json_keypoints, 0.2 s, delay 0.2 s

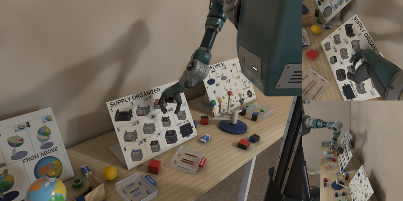R 249 -393 205, -1 0 -100, 95 -30 -1, 34, tips 15 23 124, 24 71 125, 7 71 125, -10 40 66, -22 39 59. Base. Camera 324 535 709, 1 -90 -44, -100 0 -2
{"arm": {"points": [249.9, -392.5, 324.7, 223.7, -384.4, 204.9, 274.7, -400.7, 204.6], "thumb": [14.7, 22.6, 123.9], "index": [23.8, 71.2, 125.0], "middle": [6.6, 71.2, 125.0], "ring": [-9.7, 40.5, 66.0], "little": [-21.6, 38.9, 59.3]}, "base": [0.0, 0.0, 0.000]}

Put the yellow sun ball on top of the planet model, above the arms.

{"arm": {"points": [249.1, -394.1, 324.3, 223.2, -385.9, 204.4, 274.2, -402.1, 204.2], "thumb": [14.9, 22.5, 124.0], "index": [23.8, 71.3, 125.0], "ring": [-9.8, 40.2, 65.7], "little": [-21.2, 39.3, 58.8]}, "base": [0.9, 5.1, 0.026]}
